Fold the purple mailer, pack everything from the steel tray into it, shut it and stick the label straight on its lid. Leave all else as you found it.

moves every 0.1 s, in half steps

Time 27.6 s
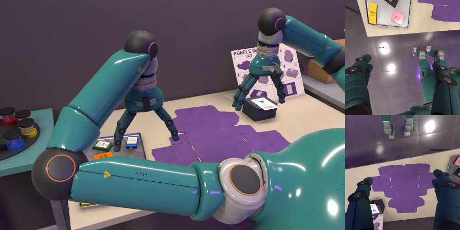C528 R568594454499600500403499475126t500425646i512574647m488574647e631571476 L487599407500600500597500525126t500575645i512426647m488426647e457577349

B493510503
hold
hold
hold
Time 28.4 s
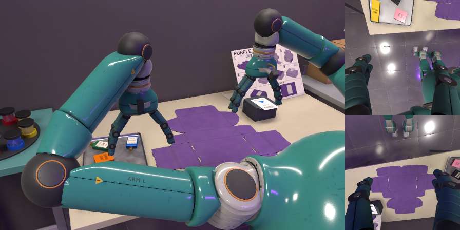C528 R566594451499600500403499475126t500425646i512574647m488574647e629571474 L485599405500600500597500525126t500575645i512426647m488426647e455577346

L498500502500498500500
L494500501502496500500
L490500501502492498500
L488502502504490497500
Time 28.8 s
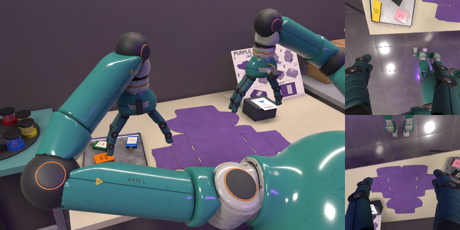C528 R566594451499600500403499475126t500425646i512574647m488574647e628571474 L484599405501600501596499528126t500575645i512426647m488426647e455577345

L486502504503488495500e497514494
L482502504505486495500e497516496
L479504507505484495500e497518490
L475506506505480495500e497520492
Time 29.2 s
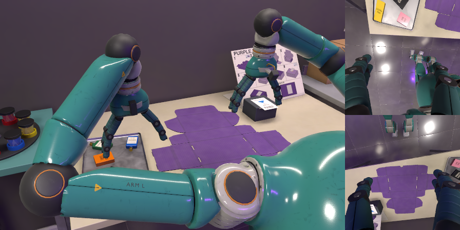C528 R566594452499600500403499475126t500425646i512574647m488574647e628571474 L480600406504600504592495538126t500575645i512426647m488426647e454580343

L473508506505478493500e495528493
L471510508507478491500e495530495
L469512510507476489500e495532493
L467516513507474489500e495532497
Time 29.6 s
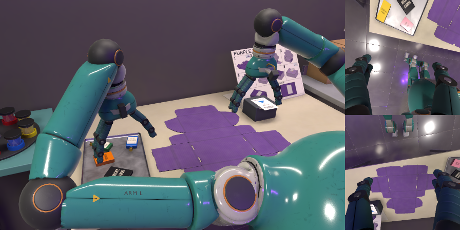C528 R566594451499600500403499475126t500425646i512574647m488574647e629571474 L474602408509599510584487553126t500575645i512426647m488426647e453586342

L467520513506474487500e495538497
L466522515506474487500e494542503
L466526519504474485500e493544509
L469532525504474483500e493546511
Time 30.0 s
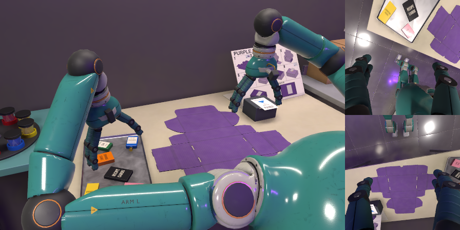C528 R566594451499600500403499475126t500425646i512574647m488574647e629570474 L467607412517597516570477567126t500575645i512426647m488426647e452595343

Re500500500 L472536528503474481500e494550515
L472538534501474482500e495552525
L477542540499476482500e495550533
L484544545499478480500e497554535
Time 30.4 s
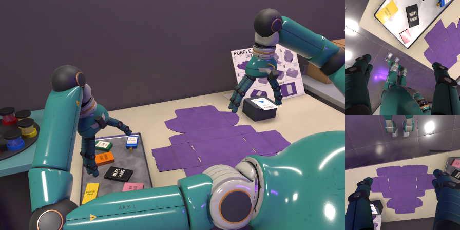C528 R566594451499600500403499475126t500425646i512574647m488574647e629570474 L461615419527594521552467579126t500575645i512426647m488426647e451606348

L491548550497480480500e498554543
L498548557496482482500e499548551
L505548564496484482500e502546556
L512544569494488483500e505544562
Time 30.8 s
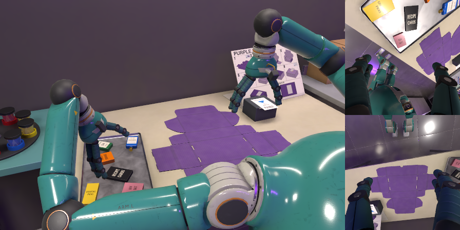C528 R566594451499600500403499475126t500425646i512574647m488574647e629570474 L460625431537590523535464586126t500575645i512426647m488426647e451616358

L520542572492490485500e506536570
L529542575490490487500e508530572
L535536578491492491500e511524575
L541530579489496493500e513516579
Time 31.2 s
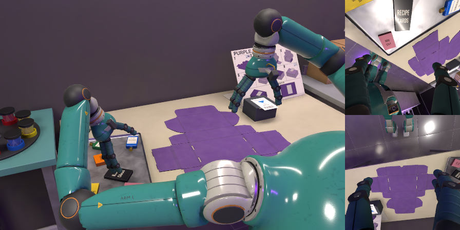C528 R566594451499600500403499475126t500425646i512574647m488574647e629570474 L466634447544588519526467591126t500575645i512426647m488426647e453623374

L547524578489496495500e517510580
L551520578490496499500
L553516575490498503500
L554510571491500505500
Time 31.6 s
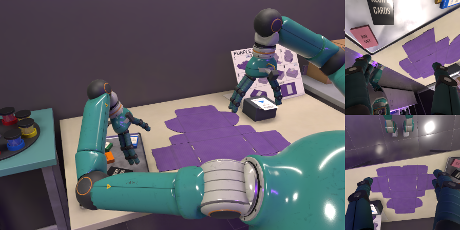C528 R566594451499600500403499475126t500425646i512574647m488574647e629570474 L477639463545589512524475594126t500575645i512426647m488426647e457624392

L556504567491500507500e524484571
L555500561491500509500e524478567
L552496557493500511500e525474563
L550494552496498513500e526474559
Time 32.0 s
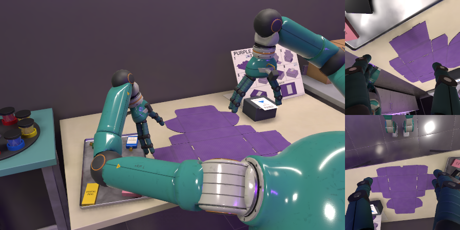C528 R566594452499600500403499475126t500425646i512574647m488574647e628571474 L489640477539592505526483595126t500575645i512426647m488426647e462619408

L545490548496498515500e528470553
L542490543496500515500e527470549
L538486539498498514500e526470545
L533488534500498514500e523470537
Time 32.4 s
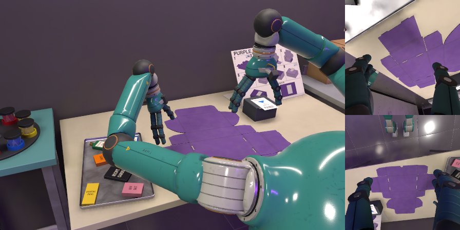C528 R566594452499600500403499475126t500425646i512574647m488574647e629571474 L498638487529596503526489596126t500575645i512426647m488426647e469613419

L528486530500498514500e523470533
L526486525500498514500e520472529
L521488521500498512500e517476524
L517488518501498510500e515478518
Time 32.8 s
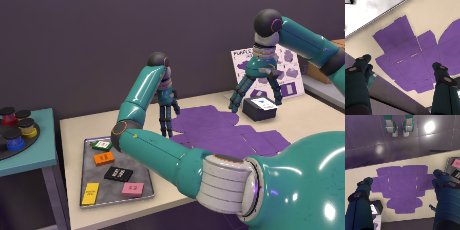C528 R566594452499600500403499475126t500425646i512574647m488574647e628571474 L503635492519598503526492596126t500575645i512426647m488426647e473606425

L512490514501498508500e512482512
L510492511501500506500
L507496507501500504500
L505496503501500504500
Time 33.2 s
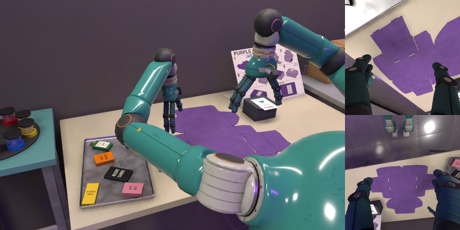C528 R566594452499600500403499475126t500425646i512574647m488574647e629570474 L505633495514599503526493596126t500575645i512426647m488426647e475604428

hold
L500500500
hold
hold
R499520524t500501500i500499500m500499500e519498503 L501504506498486498500t500498500i500501500m500501500e500492500
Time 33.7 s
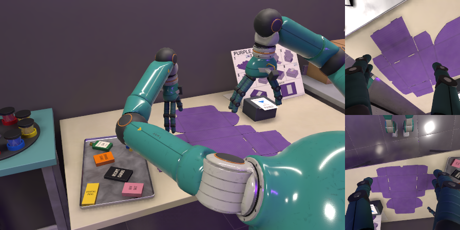C528 R566594451499600500403499475126t500425646i512574647m488574647e629570474 L505633495513599504526493596126t500575645i512426647m488426647e476603428

R499540549502500500500i500499500m500499500e535494503 L502510512496470499500t500494502i500505502m500505502e500484500
R500548561t500504501i500497501m500497501e539490503 L500512516496464499500t500497500i500503500m500503500e500482502
R498546561502500502500t500501500i500501500m500501500e535490501 L500514514496466499500t500496501i500503501m500503501e500484502
R498546559504500501500t500503501i500498501m500498501e528486498 L500512514496466499500t500487504i500510503m500510503
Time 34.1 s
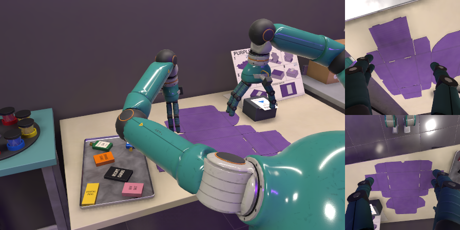C528 R566604463499600501403500475126t500428646i512572647m488572647e636569474 L505636498513599503502496600124t500571646i512430647m488430647e476600428

R498546559t500499500i500501500m500501500e520498501 L500512514496466499500t500497499i500503499m500503499
R498546559502498502500t500503501i500497501m500497501 L502514514496466499500
R498548559502500502500t500500499i500499499m500499499 L502514514496466499500t500500497i500502498m500502498
R498546559504500501500t500504501i500497501m500497501 L502514514494466499500t500499499i500502499m500502499
